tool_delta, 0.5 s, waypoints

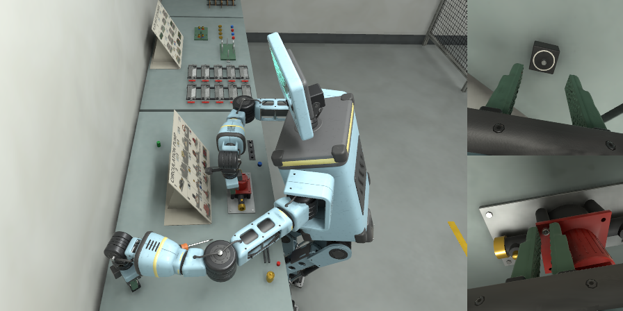R 47 1192 998, 12 99 12, -16 -11 98, 12. L -300 1196 590, 1 100 0, 61 -1 -79, 50. Base. Camera 1260, 3 70 71, 100 -4 0

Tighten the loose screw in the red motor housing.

R501499499499499375500 L500500500 B500500500
